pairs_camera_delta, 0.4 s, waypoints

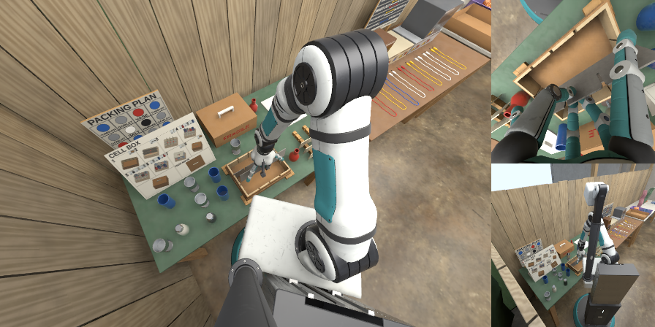R 76 6 899, 0 42 91, -55 -76 36, 0, tips 0 -5 145, 97 -32 142, 6 8 148, -6 8 148, -100 -32 140. Base. Camera 965, 0 -43 -90

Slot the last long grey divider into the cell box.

position x=-2 y=+14 z=+12 rotation rx=-0.2 ry=-0.4 rz=+0.2 grip=+10 thumb thumb_x=+0 thumb_y=+19 thumb_z=-13 index index_x=+2 index_y=-1 index_z=-2 middle middle_x=-13 middle_y=-18 middle_z=-15 ring ring_x=+13 ring_y=-17 ring_z=-13 little little_x=+0 little_y=+0 little_z=+0
